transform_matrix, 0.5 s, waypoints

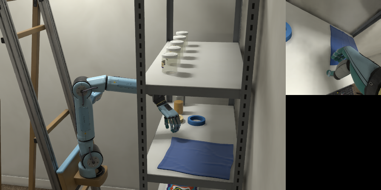R 735 -9 999, 2 -1 -100, 87 -49 2, 44, tips 15 17 125, 21 76 125, 4 76 125, -12 77 122, -28 79 110. Camera 941 -1700 1815, -20 92 -34, 98 20 -2
matrix: 0.494 0.869 0.019 0.735 0.869 -0.494 -0.012 -0.009 -0.001 0.023 -1.000 0.999; gripper: 0.044; thumb: 0.015 0.017 0.125; index: 0.021 0.076 0.125; middle: 0.004 0.076 0.125; ring: -0.012 0.077 0.122; little: -0.028 0.079 0.110

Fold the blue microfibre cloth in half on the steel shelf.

matrix: 0.538 0.842 0.030 0.771 0.843 -0.538 -0.015 -0.051 0.003 0.033 -0.999 0.980; gripper: 0.045; little: -0.028 0.078 0.110
